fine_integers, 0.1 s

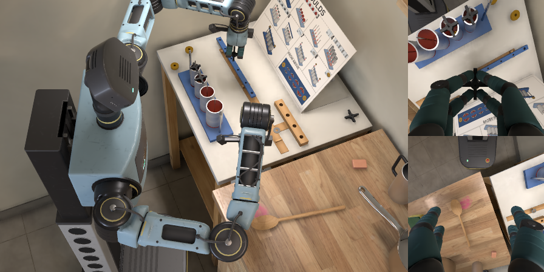R 411 -18 251, 0 0 -100, 0 100 0, 112, tips 19 -66 131, 19 66 131, -19 66 131, -19 -66 131. L 390 430 188, -5 8 -100, 10 99 7, 1, tips 18 7 131, 19 -10 131, -19 -10 131, -19 8 131. Base. Camera 279 -744 1550, 1 53 -85, 100 -1 0
41084,-1764,25144,10,-31397,52,11170,1857,-6585,13116,1857,6569,13122,-1857,6569,13122,-1857,-6569,13122,39016,43008,18830,-1536,-30827,-1170,117,1834,730,13131,1857,-1007,13135,-1857,-1002,13068,-1857,757,13099,0,0,0

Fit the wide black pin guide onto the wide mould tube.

41091,-1764,25144,12,-31416,28,11170,1857,-6583,13116,1857,6567,13123,-1857,6567,13123,-1857,-6567,13123,35332,34259,18054,-10371,-29220,-1312,0,1833,119,12839,1857,82,12648,-1857,-30,12594,-1857,-71,12696,0,0,0
